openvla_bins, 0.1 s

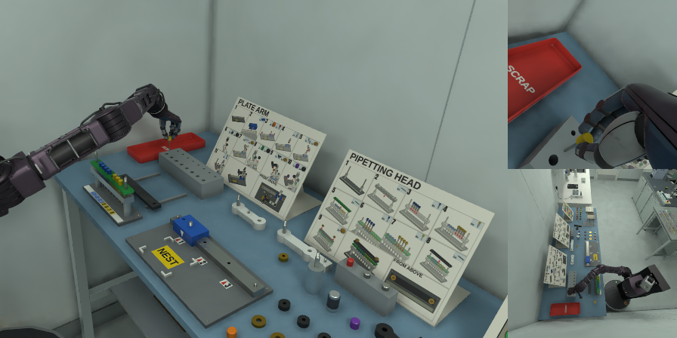R -305 -118 1664, -7 89 45, 67 -29 68, 8, tips 13 29 105, 20 49 106, 5 50 105, -9 34 54, -18 33 48. Base. Camera 800, 7 -89 -45

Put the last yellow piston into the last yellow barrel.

123 131 117 128 130 129 0 128 128 128 128 128 128 128 128 128 128 128 128 128 128 128 128 128 128
